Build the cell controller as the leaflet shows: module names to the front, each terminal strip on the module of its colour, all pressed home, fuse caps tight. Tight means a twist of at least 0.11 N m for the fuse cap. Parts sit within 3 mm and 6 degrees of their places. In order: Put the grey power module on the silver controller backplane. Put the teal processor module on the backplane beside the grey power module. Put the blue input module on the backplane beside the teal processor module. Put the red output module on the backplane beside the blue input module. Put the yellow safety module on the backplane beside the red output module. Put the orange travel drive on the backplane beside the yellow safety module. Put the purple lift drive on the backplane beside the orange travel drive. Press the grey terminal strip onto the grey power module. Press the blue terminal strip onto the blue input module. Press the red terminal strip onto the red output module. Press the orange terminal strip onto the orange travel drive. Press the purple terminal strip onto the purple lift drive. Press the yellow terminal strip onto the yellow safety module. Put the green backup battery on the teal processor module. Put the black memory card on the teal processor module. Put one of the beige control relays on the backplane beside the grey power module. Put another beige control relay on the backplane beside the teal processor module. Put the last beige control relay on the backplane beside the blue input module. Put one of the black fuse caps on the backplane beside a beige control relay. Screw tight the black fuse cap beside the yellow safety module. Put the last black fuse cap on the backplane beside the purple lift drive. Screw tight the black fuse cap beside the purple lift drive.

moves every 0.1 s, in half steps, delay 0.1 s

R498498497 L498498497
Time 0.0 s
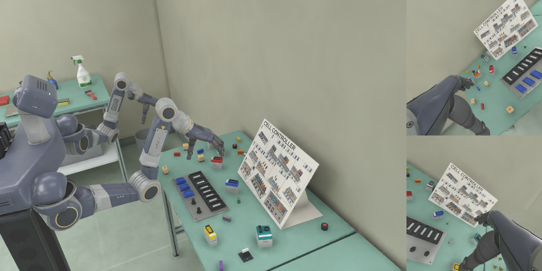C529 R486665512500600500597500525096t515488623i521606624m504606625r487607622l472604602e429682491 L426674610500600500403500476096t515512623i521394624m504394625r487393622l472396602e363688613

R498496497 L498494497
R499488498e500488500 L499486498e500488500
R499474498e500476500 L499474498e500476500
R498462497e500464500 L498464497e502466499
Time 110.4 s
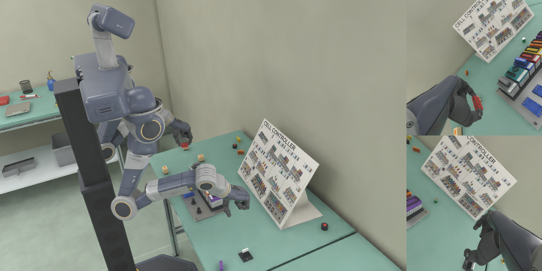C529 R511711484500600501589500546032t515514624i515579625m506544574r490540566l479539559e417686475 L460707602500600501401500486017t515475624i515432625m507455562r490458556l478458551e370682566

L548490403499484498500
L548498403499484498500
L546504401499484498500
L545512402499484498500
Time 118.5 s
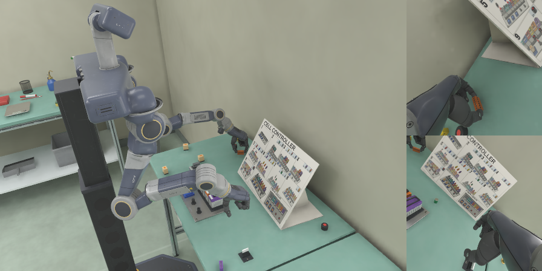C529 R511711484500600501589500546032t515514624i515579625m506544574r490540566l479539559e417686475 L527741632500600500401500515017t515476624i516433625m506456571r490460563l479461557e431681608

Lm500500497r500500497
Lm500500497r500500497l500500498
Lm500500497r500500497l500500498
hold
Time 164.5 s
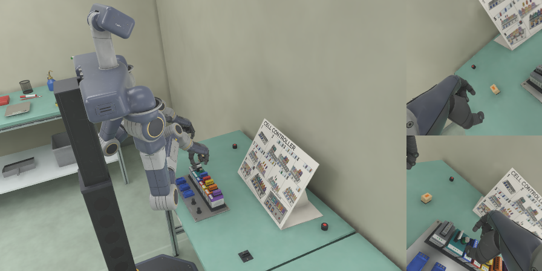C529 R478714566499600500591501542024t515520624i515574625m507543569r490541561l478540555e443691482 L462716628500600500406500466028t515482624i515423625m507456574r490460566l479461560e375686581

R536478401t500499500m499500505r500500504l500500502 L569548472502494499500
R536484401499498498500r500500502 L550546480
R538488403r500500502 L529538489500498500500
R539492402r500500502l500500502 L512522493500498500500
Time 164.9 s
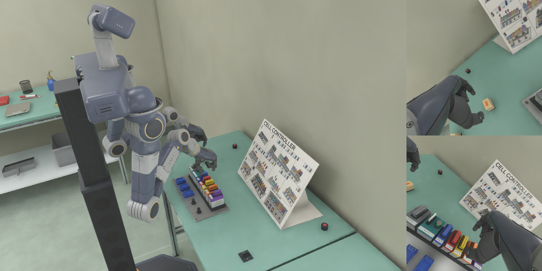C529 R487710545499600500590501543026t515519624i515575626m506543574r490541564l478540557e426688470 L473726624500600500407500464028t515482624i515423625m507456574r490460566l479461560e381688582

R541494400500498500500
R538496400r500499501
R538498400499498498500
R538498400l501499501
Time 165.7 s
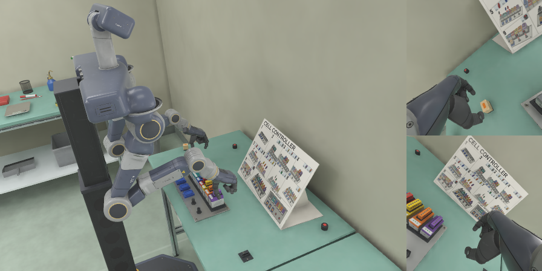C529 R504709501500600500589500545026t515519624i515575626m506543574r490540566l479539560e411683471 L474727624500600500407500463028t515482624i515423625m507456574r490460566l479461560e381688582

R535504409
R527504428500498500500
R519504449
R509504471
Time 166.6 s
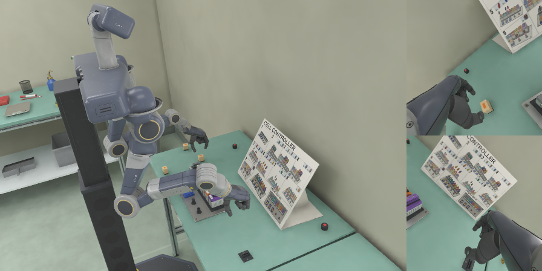C529 R511711484500600500589500546026t515519624i515575626m506543574r490540566l479539560e419687478 L474727624500600500407500463028t515482624i515423625m507456574r490460566l479461560e381688582

L498546497500498500500
L498554497
R497498500 L497548500
L497528500
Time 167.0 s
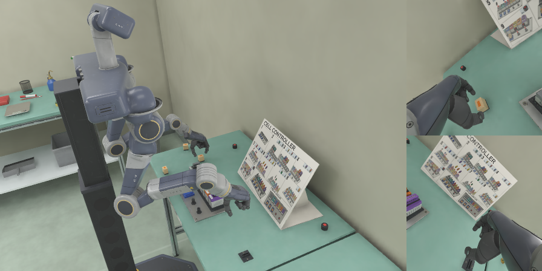C529 R511711484500600500589500546026t515519624i515575626m506543574r490540566l479539560e419687478 L474735623500600500407500462028t515482624i515423625m507456574r490460566l479461560e379688582

hold
L499500498
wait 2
Lt500491500i500508500
Lt500487500i500511500
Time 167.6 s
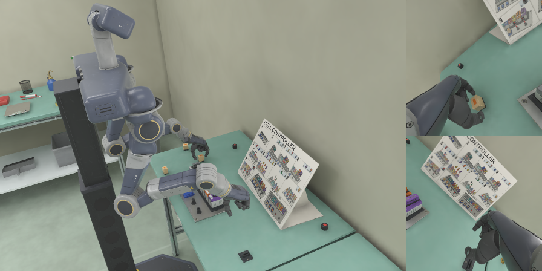C529 R511711484500600500589500546026t515519624i515575626m506543574r490540566l479539560e419687478 L474739623500600500407500462027t515482624i515424625m507456574r490460566l479461560e379688582

Lt500488500i500511500
Lt500499500i500501500
Lt500493498i501507498m500500499r500499498l500500499
Lt501485495i502515495m500500497r500500497l500500497
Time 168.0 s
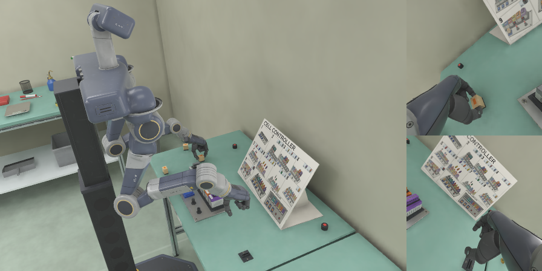C529 R511711484500600500589500546026t515519624i515575626m506543574r490540566l479539560e419687478 L474739623500600500407500462014t515473625i515432625m507456574r490460566l479461560e379688582

Lt502480493i503519494r500500497l501500497
Lt502482494m500500497r500500497
Lt502481494i503520494m500500497r500500497l501499497
Lm500500497r500500497
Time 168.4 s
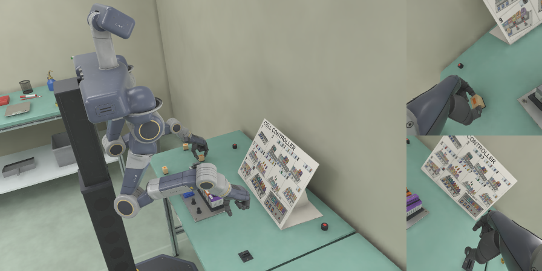C529 R511711484500600500589500546026t515519624i515575626m506543574r490540566l479539560e419687478 L474739623500600500407500462011t515470624i515433625m507456570r490460562l479461556e379688582

Lm500500497r500500497l500500498
Lm500500497r500500497l500500498
hold
Lm500500497r500499498l500499498
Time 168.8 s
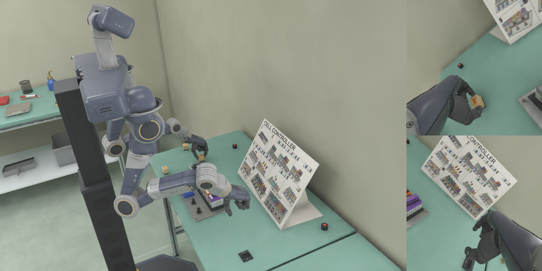C529 R511711484500600500589500546026t515519624i515575626m506543574r490540566l479539560e419687478 L474739623500600500407500462011t515471624i515434625m507456566r491460558l479460553e379688582

hold
L499498498
Lm500499498r499499499l500499499
L500498500
hold
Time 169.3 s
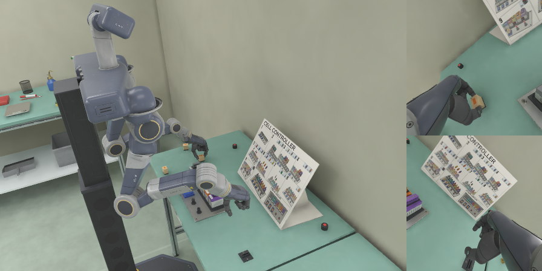C529 R511711484500600500589500546026t515519624i515575626m506543574r490540566l479539560e419687478 L474739623500600500407500462011t515471624i515434625m507455563r490459557l478459551e379688582

Lr500498499l500499500
L499496498
L495480494
L489464486500498500500
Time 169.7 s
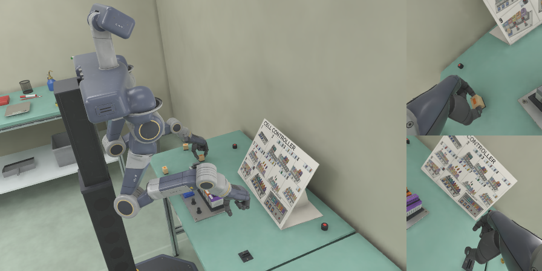C529 R511711484500600500589500546026t515519624i515575626m506543574r490540566l479539560e419687478 L474738623500600500407500462011t515471624i515434625m507455562r490457556l478458551e378688582

L473460463503494500500
L453464440506492501500
L444470427506492501500e420460509
L440474422506490501500e424456504
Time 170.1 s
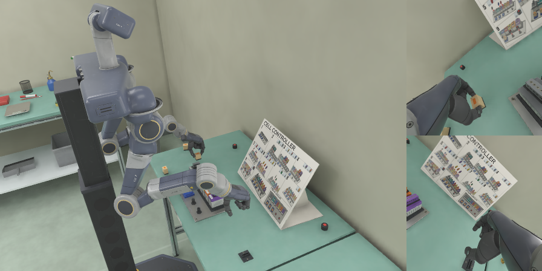C529 R511711484499600500589500546026t515519624i515575626m506543574r490540566l479539560e419687478 L467730614500600503409501458011t515471624i515434625m507455562r490457556l478458551e365682584

L441478420506490501500
L441480420506494501500
L445480419505502496500
L453484416502508493500
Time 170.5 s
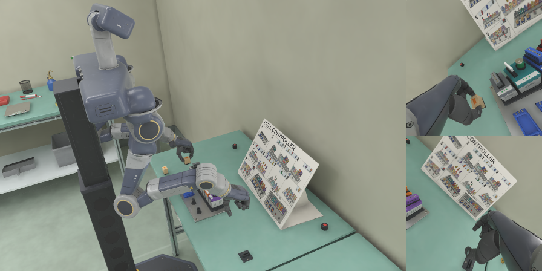C529 R511711484500600500589500546026t515519624i515575626m506543574r490540566l479539560e419687478 L454725596500600508411503454011t515471624i515434625m507455562r490457556l478458551e350670581

L469502418495510496500
L485522426488510501500
L496536451488506504500
L501536477492502503500
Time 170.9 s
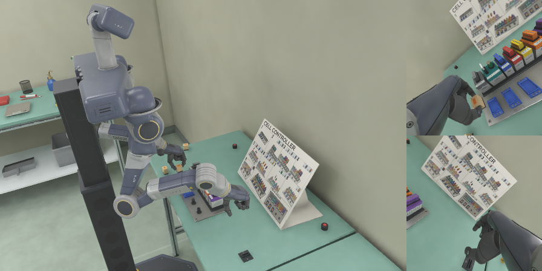C529 R511711484500600500589500546026t515519624i515575626m506543574r490540566l479539560e419687478 L448727580502600503409503460011t515471624i515434625m507455562r490457556l478458551e347666580

L501524492
Le503504510
hold
hold
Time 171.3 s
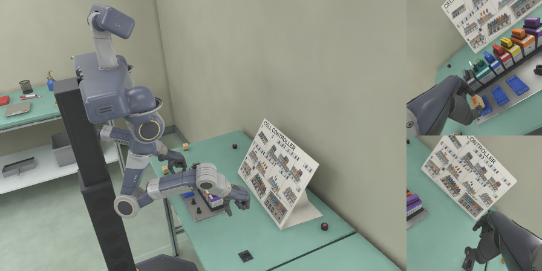C529 R511711484500600500589500546026t515519624i515575626m506543574r490540566l479539560e419687478 L449731578501600501408501460011t515471624i515434625m507455562r490457556l478458551e348667581

hold
hold
L501504502498500501500
L502506503496500501500
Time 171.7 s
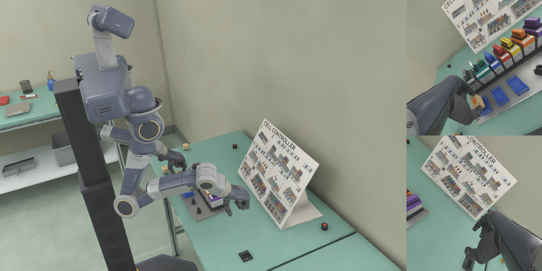C529 R511711484500600500589500546026t515519624i515575626m506543574r490540566l479539560e419687478 L449732578501600500408501460011t515471624i515434625m507455562r490457556l478458551e348668581

L501504504
hold
hold
L500500500
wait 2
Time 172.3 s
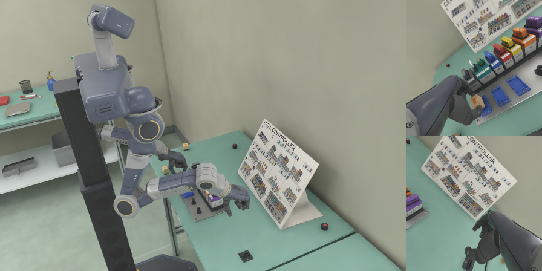C529 R511711484500600500589500546026t515519624i515575626m506543574r490540566l479539560e419687478 L449732578500600499408500460011t515471624i515434625m507455562r490457556l478458551e348668582

hold
L499502498
L499504498501500502500
L500506500
L500508500
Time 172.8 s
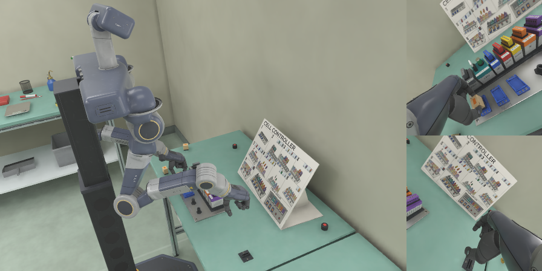C529 R511711484500600500589500546026t515519624i515575626m506543574r490540566l479539560e419687478 L449733578500600500408500460011t515471624i515434625m507455562r490457556l478458551e349669582

L500510500
L500510500
L500510500
L498512501
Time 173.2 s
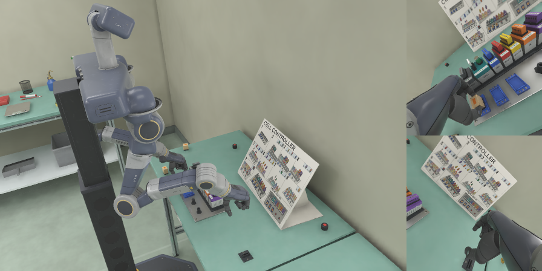C529 R511711484500600500589500546026t515519624i515575626m506543574r490540566l479539560e419687478 L449735578500600500408500460012t515471624i515434625m507455562r490457556l478458551e349669581

L498512501500500500500
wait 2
R501500502 L498508501t501485496i503514496
L500504500t500495499i501505499
L500502500t500501500i500499500
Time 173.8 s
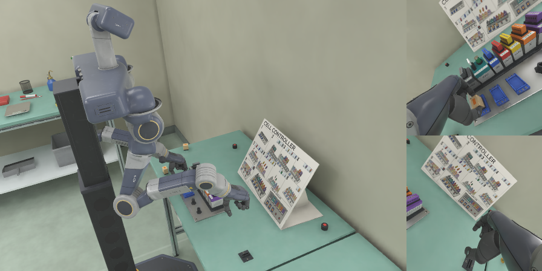C529 R511711484500600500589500546026t515519624i515575626m506543574r490540566l479539560e418687478 L449735578500600500408500460012t515472624i515434625m507455562r490457556l478458551e349669581

L498496501t500502500i499498500
L497476502500498500500t500503500i500497500
L493454508503490500500t500504500i500496500
L488452514504470502500t500508500i500492500m500501505r500502504l501502503
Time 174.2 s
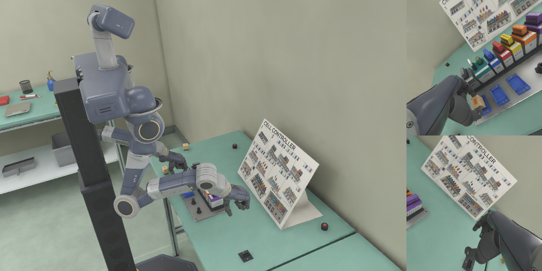C529 R511711484500600500589500546026t515519624i515575626m506543574r490540566l479539560e419687478 L449731579500600500409500459017t515475624i515431625m507455562r490457556l478458551e348668580

L483464520506448505500i500494500m500501506r500501503l500501503
L479474525508438507500m499500507r500502506l500501504
L478480531509436508500m499500506r500500504l500501502
L475488533507436510500m500500505r500500504l500500502
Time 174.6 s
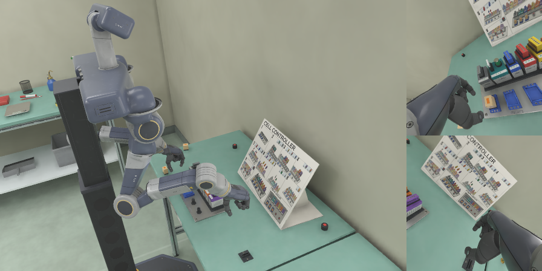C529 R511711484500600500589500546026t515519624i515575626m506543574r490540566l479539560e419687478 L445724584496600504431500427027t515482624i515425625m506456569r490459561l478459555e351669567

L473494537507436510500m500501504r500500502l501502503
L471498539504436509500r500500502e549528466
L473502537503436510500m500500501r500500502l501501503
L473506537501436512500r500500502
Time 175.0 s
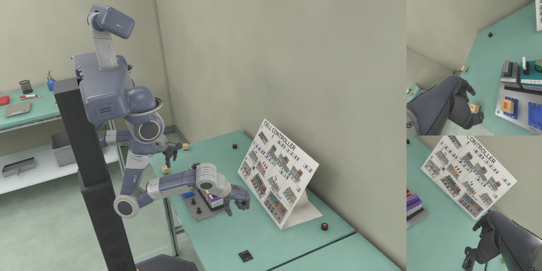C529 R511711484500600500589500546026t515519624i515575626m506543574r490540566l479539560e419687478 L439722592487599504474500404027t515482624i515424625m506457574r490459564l479462558e361675559

L473508537499436513500r500501501
L475512536498438511500
L475514533498444511500
L477516527499456508500
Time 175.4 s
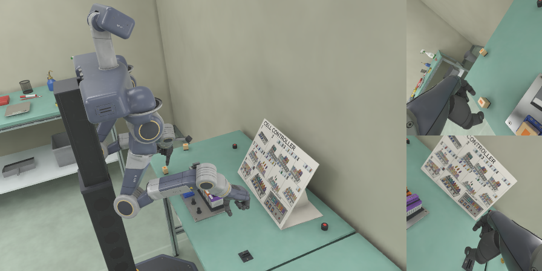C529 R511711484500600500589500546026t515519624i515575626m506543574r490540566l479539560e419687478 L433725599479598495521500402027t515482624i515424625m506457574r490460566l479461559e375681556

L483516520499470506500e534510492
L490510510500484503500e520504490
hold
hold
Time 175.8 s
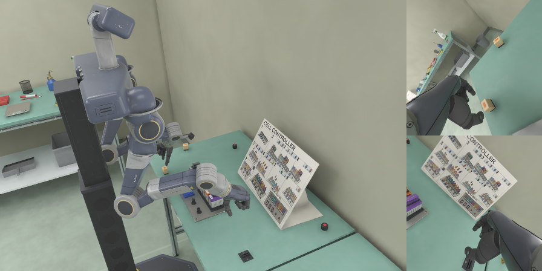C529 R511711484500600500589500546026t515519624i515575626m506543574r490540566l479539560e419687478 L430727602476597490540500408027t515482624i515424625m506457574r490460566l479461559e380682555

L496524501497496500500
L492548503497492500500
L492552503500492500500
L494546499
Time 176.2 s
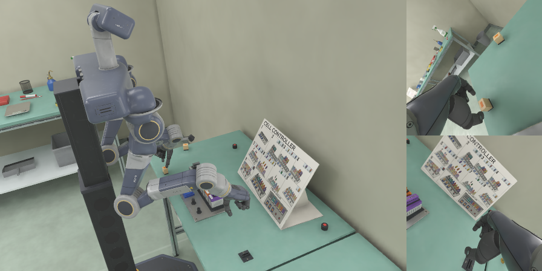C529 R511711484500600500589500546026t515519624i515575626m506543574r490540566l479539560e419687478 L429734603477597488543499410027t515482624i515424625m506457574r490460566l479461559e380682554

L497528500
hold
hold
hold
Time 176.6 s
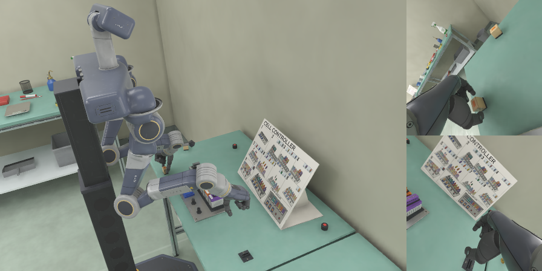C529 R511711484500600500589500546026t515519624i515575626m506543574r490540566l479539560e419687478 L429739603477597488544500410027t515482624i515424625m506457574r490460566l479461559e380682554

hold
Lt500492500i500507500
Lt500488500i500511500
Lt500489500i500510500
Lt500499500i500501500
Lt500494498i501506498m500500499r500500499l500500499
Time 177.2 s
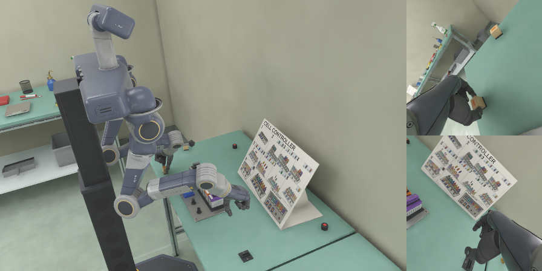C529 R511711484500600500589500546026t515519624i515575626m506543574r490540566l479539560e419687478 L429739603477597488544500410013t515473624i515433625m506457574r490460566l479461559e380682554

Lt501486496i502514496m500500497r500500497l500500497
Lt502481494i503519494l501500497
Lm500500497r500500497
Lt502481494i503518494m500500497r500500497l501499497
